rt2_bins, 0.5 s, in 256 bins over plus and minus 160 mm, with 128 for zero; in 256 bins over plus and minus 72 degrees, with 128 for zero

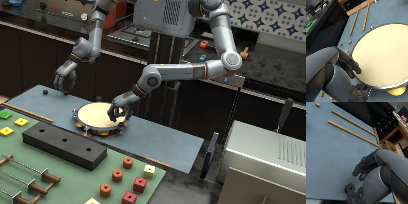R 332 -373 56, -1 2 -100, 88 -47 -1, 36, tips 17 21 124, 26 73 125, 6 73 124, -13 40 66. L 507 -9 96, -2 1 -100, -51 86 1, 38, tips 17 -20 124, 26 -74 124, 6 -74 124, -13 -40 66. Base. Camera 1590 374 815, -85 -20 -48, -30 94 14

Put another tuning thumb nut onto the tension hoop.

0 127 127 122 128 128 134 160 128 128 128 128 128 128 128 128 128 128 128 128 120 126 132 128 128 122 150 128 128 128 128 127 128 128 128 128 128 128 128 128 128 128
